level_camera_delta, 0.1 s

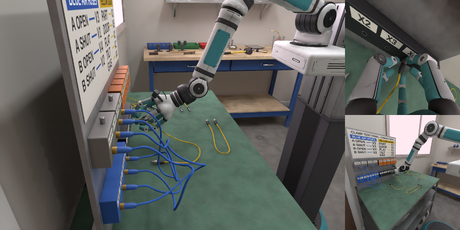R -122 396 749, -86 50 -9, 6 26 96, 37, tips 0 -25 147, 25 -8 147, 15 21 147, -17 23 147, -28 -8 147. Base. Camera 520, 0 45 90, 100 -1 0

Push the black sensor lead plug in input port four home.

R500501500500500500492t500505500i494502500m497496500r504496500l505501500 B500500500
